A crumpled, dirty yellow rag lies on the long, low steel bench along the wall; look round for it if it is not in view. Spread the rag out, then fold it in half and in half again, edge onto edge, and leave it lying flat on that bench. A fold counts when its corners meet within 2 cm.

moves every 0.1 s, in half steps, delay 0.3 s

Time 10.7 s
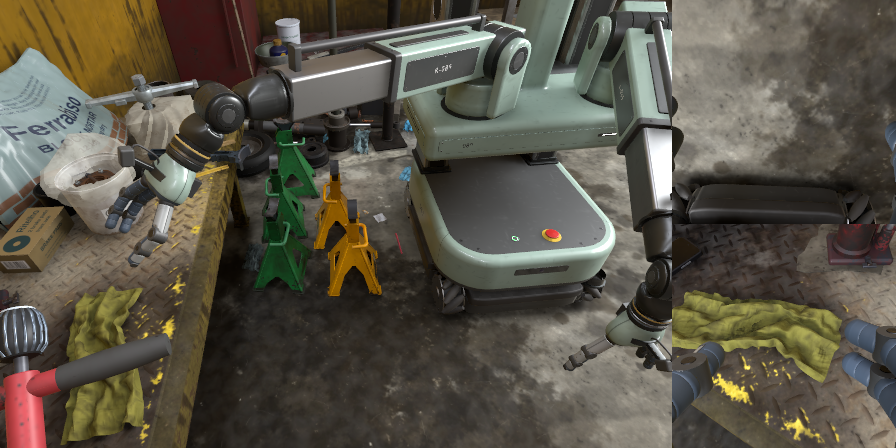C543 R414605360437562453440500580076t500453646i512546647m488546647e474569403 L624686349500600500400500492126t500575645i512426647m488426647e630617372

R503512499e502516501 L502514501e500516500
R503530499e502534501 L502532501e500532500
R500548500e500552500 L500548500e500550500
R500560500e500562500 L500562500e500562500
R500566500e500568500 L500568500e500566500
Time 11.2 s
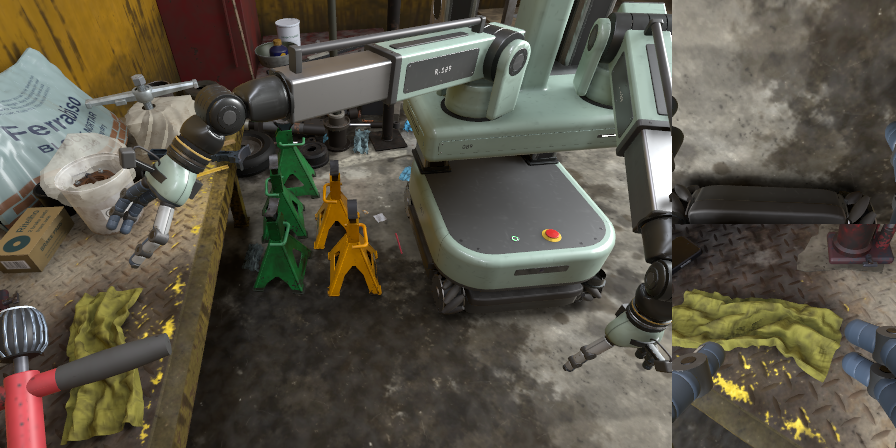C543 R415606360437562453440500580076t500453646i512546647m488546647e474570403 L624688349500600500400500492126t500575645i512426647m488426647e630618372

R502556501e502558501 L500558500e500558500
R502552501e502556501 L500554500e500554500
R502550501e502554501 L500550500e500552500
R500544500e500548500 L500544500e500548500
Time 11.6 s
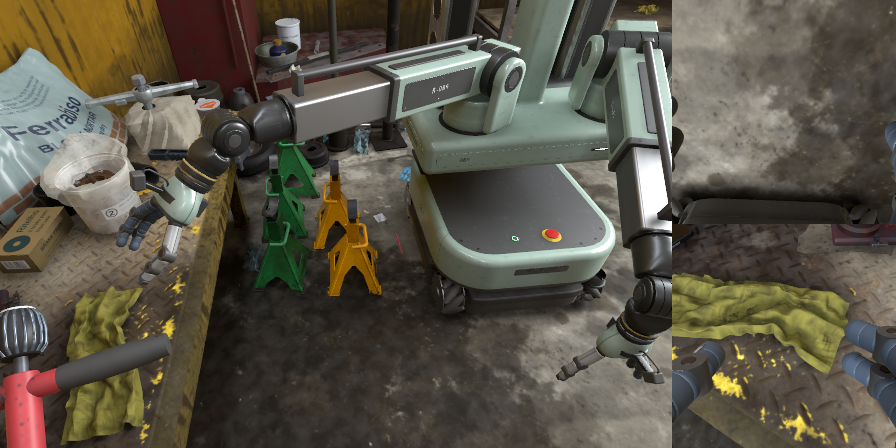C543 R415617360437562453440500580076t500453646i512546647m488546647e474580403 L624698349500600500400500492126t500575645i512426647m488426647e630628372

R500526500 L500528500
hold
hold
hold
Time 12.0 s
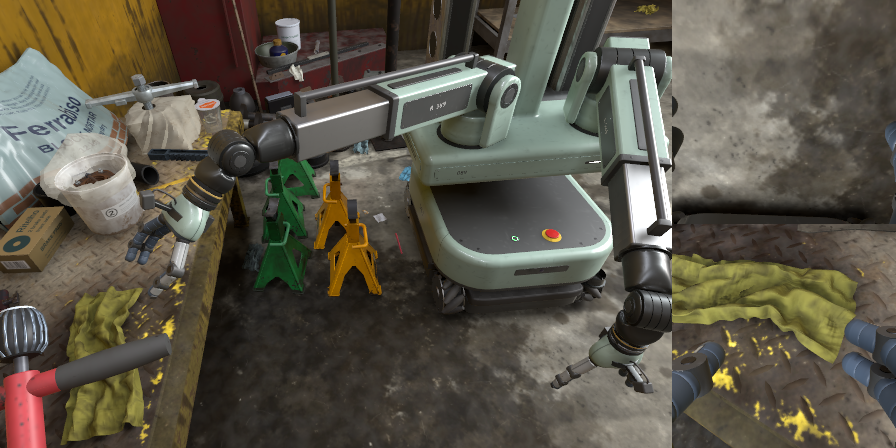C543 R415625360437562453440500580076t500453646i512546647m488546647e474589403 L624706349500600500400500492126t500575645i512426647m488426647e630636372

R483504474501502505500
R461506447502506513500
R448510426503508515500
R442510420502508517500
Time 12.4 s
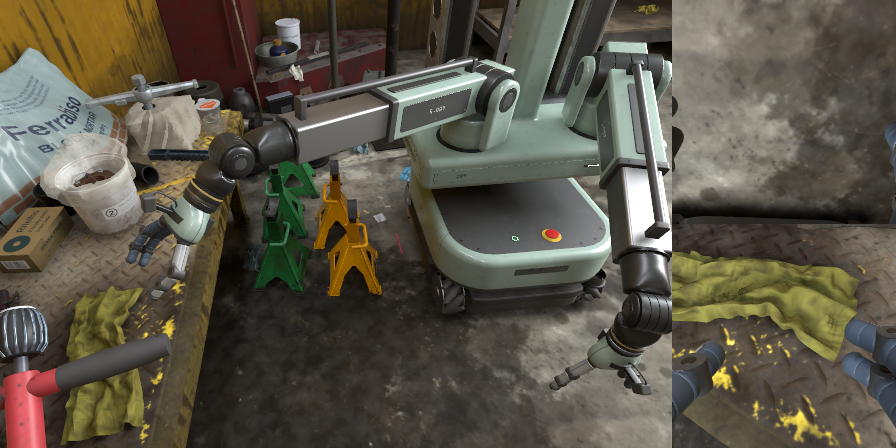C543 R414626360437562453440500580076t500453646i512546647m488546647e474590403 L624707349500600500400500492126t500575645i512426647m488426647e630638372

R442508420502508517500
R445508424502508517500
R462504446502506513500
R480500470
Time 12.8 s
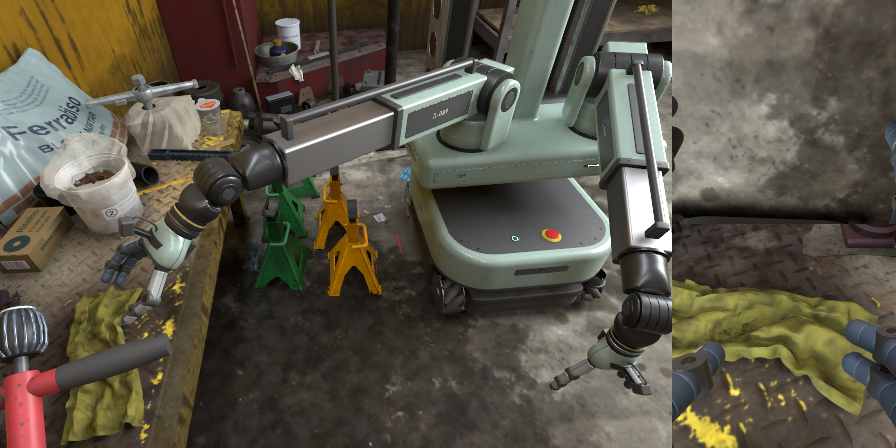C543 R406628348430557457444494583076t500453646i512546647m488546647e469594392 L624707349500600500400500492126t500575645i512426647m488426647e630638372

hold
hold
hold
R502512501
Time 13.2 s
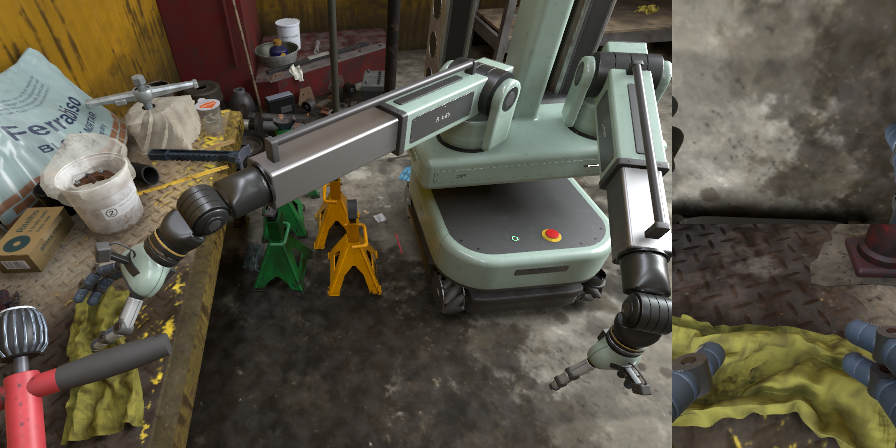C543 R399629340425553460447490584076t500453646i512546647m488546647e464597381 L624707349500600500400500492126t500575645i512426647m488426647e630638372

R500526500
R500536500
R500538500
R502538501
R502538501
